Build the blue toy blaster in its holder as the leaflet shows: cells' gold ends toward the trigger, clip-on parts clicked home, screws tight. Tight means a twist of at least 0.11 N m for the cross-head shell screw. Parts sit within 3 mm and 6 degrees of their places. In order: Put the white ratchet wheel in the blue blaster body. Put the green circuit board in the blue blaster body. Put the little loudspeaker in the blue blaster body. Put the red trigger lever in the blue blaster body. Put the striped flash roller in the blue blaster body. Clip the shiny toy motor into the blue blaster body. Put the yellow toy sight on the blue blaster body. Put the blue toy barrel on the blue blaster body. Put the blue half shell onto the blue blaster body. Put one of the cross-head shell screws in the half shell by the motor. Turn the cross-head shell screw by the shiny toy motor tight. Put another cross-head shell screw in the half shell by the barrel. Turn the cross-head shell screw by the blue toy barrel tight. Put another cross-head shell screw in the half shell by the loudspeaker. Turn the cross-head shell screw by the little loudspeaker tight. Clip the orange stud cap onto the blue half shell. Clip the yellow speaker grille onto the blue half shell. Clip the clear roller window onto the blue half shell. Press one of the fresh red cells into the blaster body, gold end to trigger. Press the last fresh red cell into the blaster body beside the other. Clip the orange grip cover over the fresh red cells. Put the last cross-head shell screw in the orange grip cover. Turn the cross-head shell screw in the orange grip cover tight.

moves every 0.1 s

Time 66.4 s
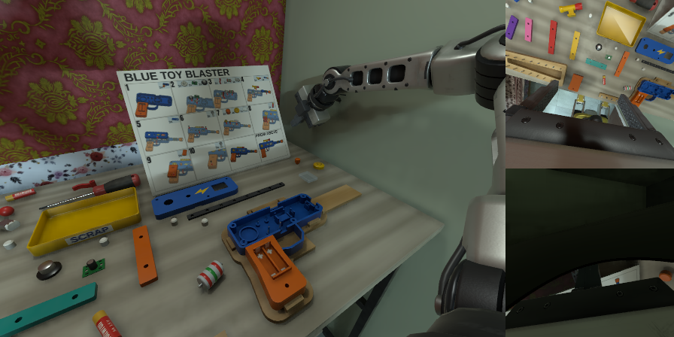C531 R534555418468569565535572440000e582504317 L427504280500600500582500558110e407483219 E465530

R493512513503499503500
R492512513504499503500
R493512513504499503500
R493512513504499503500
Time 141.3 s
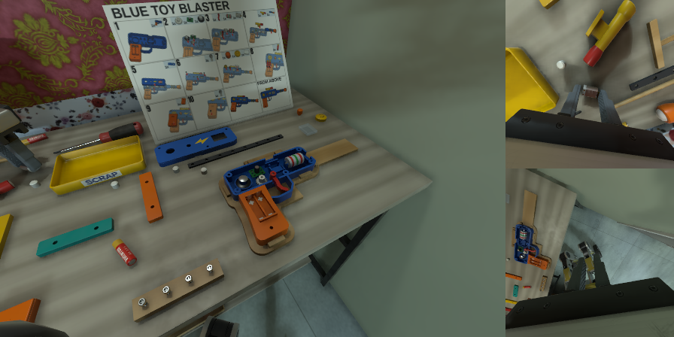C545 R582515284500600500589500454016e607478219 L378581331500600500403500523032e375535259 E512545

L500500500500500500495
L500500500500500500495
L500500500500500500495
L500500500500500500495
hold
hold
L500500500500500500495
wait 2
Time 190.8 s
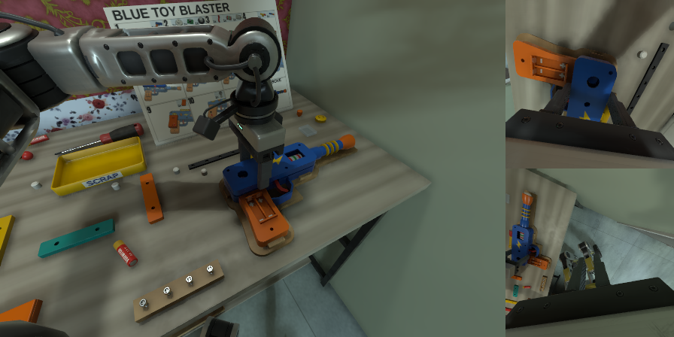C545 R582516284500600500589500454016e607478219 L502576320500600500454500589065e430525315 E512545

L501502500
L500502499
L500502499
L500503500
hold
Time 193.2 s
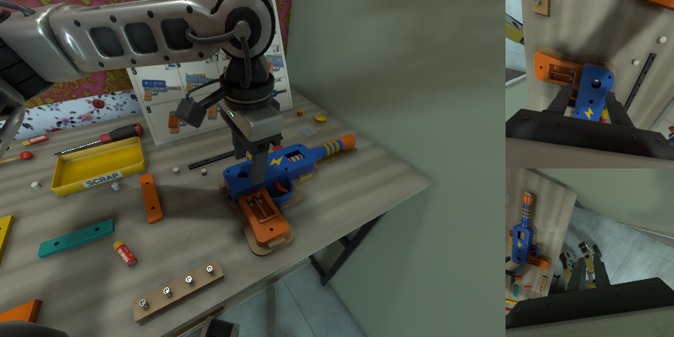C545 R582516284500600500589500454016e607478219 L499568314500600500454500589060e428521314 E512545

L484501470500500500491
L484501470
L483501470500500500491
L483501470e486496494
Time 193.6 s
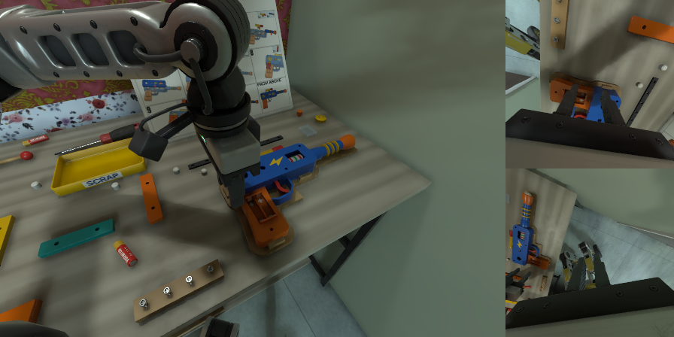C545 R582516284500600500589500454016e607478219 L491569300501600501454499589042e421521312 E512545

L483502470499500500491e488495493
L484502472
L487501478499500501491
L491500485
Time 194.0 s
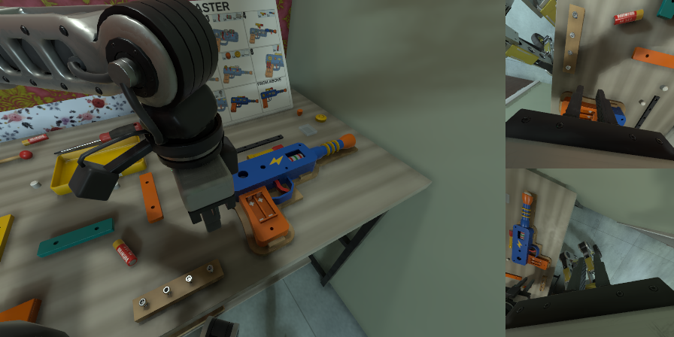C545 R582515284500600500589500454016e607478219 L485569290500600500454500589024e416519310 E512545

L495500493500500500496
hold
hold
hold
hold
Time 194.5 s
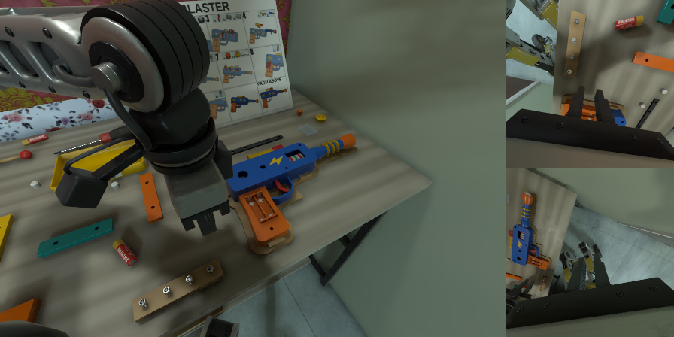C545 R582516284500600500589500454016e607478219 L484569289500600500454500589020e415519309 E512545

Re501497500 L500501500e501499501
R500501500e503495499 Le501497501
Re504493499 Le501496501
Re504492499 Le500495502
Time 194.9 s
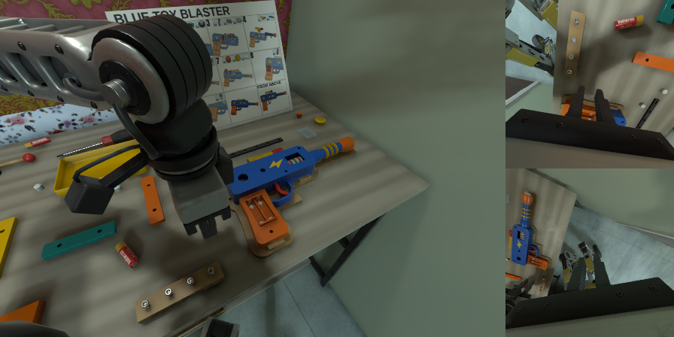C545 R581515284500600500589500454016e607476219 L484568289500600500454500589020e415518310 E512545

Re504490500 Le500494502
Re505489500 L500501500e500493502
Re506487500 Le501492502
Re506486500 Le501491502
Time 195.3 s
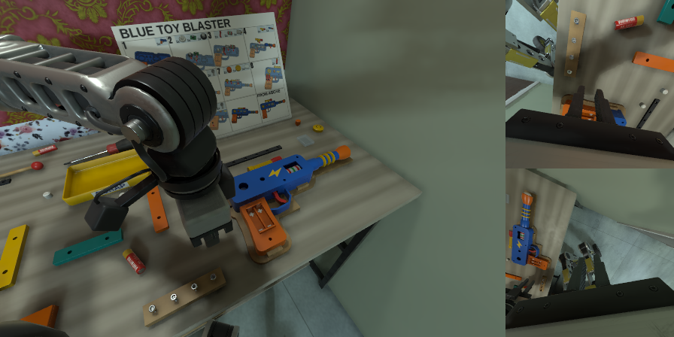C545 R581522285500600500589500455016e610477219 L483575288500600500453500588020e414521309 E512545

Re506486500 Le501491501
Re505486501 Le500492501
Re505486501 Le500492501
Re505486501 Le501492501
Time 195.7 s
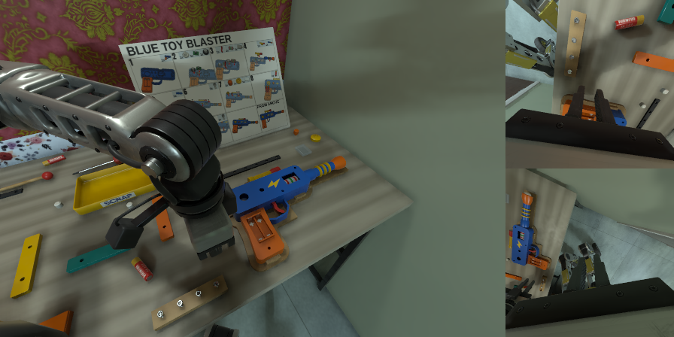C545 R581532283500600500589500454016e611481217 L483585287500600500454500589020e415527310 E512545

Re505485502 L500499500e501492501
Re504486502 Le501492500
Re503488501 Le500493500
R500499500e503491501 Le500494500
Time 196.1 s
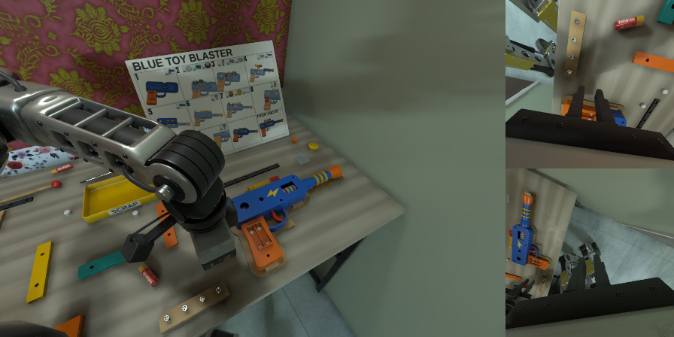C545 R579540281500600500589500454016e611483216 L482593286500600500455500589020e414532309 E512545

Re502493501 Le500495500
L500499500
Re501497500 Le500498500
hold
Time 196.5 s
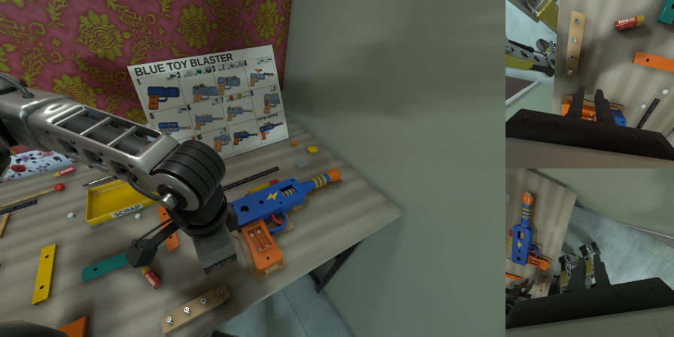C545 R580543281500600500588500453016e611483217 L482596287500600500455500590020e414533310 E512545

hold
L500500500
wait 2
L500500500
R500500500e501498501 Le500499500
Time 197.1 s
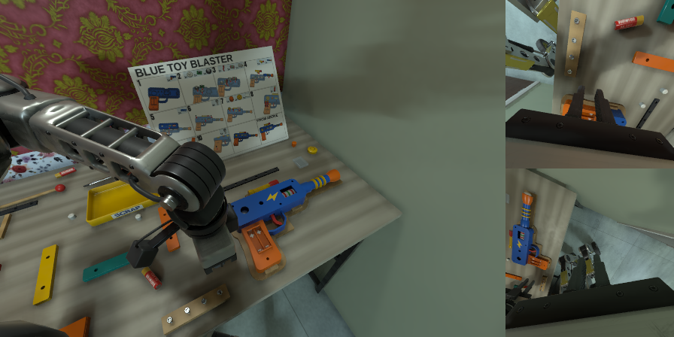C545 R580543281500600500588500453016e612484217 L482596287500600500455500589020e414534310 E512545

Re502495501 Le501498500
Re502492502 L500501500e501496500
R500501500e502490502 Le501495500
Re503488503 Le501493499
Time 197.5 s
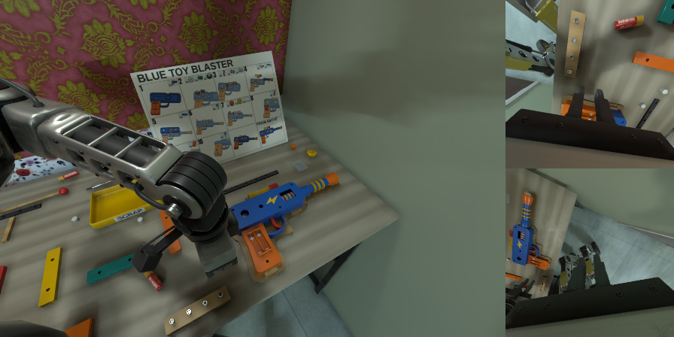C545 R582547285500600500589500454016e616484222 L484600290500600500454500589020e416535312 E512545

Re503486504 Le501492499
Re503485505 Le501492499
Re503485505 Le501492499
Re503484505 Le501491499
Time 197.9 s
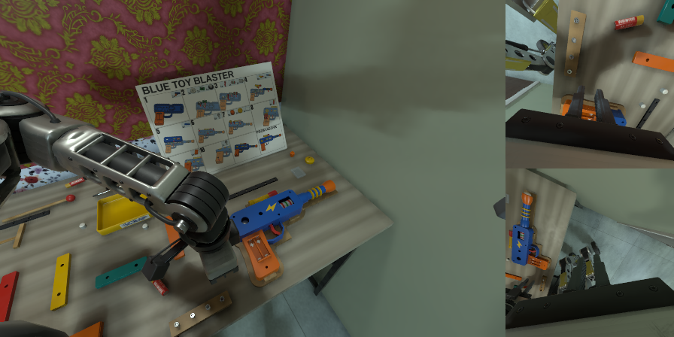C545 R582555284500600500589500454016e617486222 L484608288500600500454500589020e417540310 E512545

Re503484505 Le501491499
Re502486505 Le501492499
R500499500e502488505 L500499500e501493499
Re502489504 L500499500e501494499
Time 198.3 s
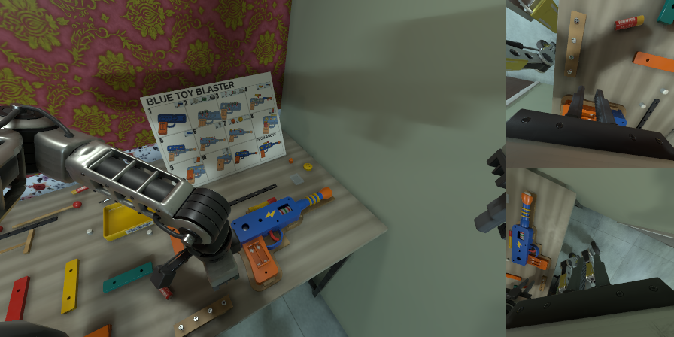C544 R581562286500600500589500455016e617486227 L484615290500600500454500589020e417544311 E512545

Re501491503 Le501494499
hold
hold
hold
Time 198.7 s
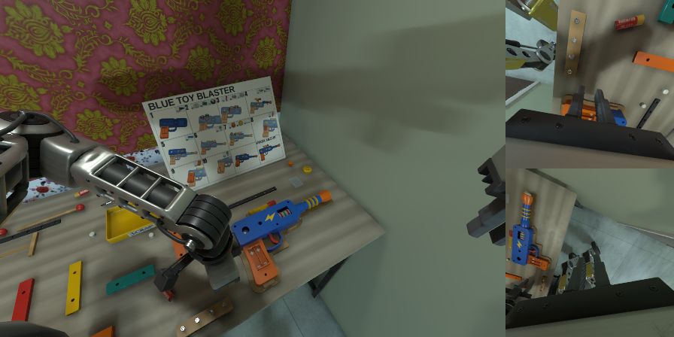C545 R580566284500600500589500454016e616488226 L483620289500600500454500589020e416547310 E512545

hold
hold
L501502495
L501504489
L502507485
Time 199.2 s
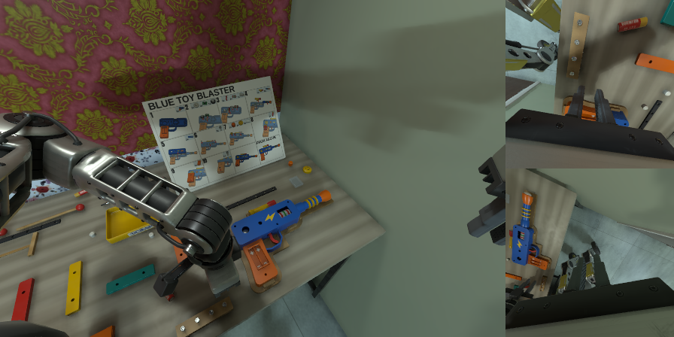C545 R580566284500600500589500454016e616488226 L483620286500600500454500589020e417548310 E512545

L503508482
L503508481
L502509482
L501512487
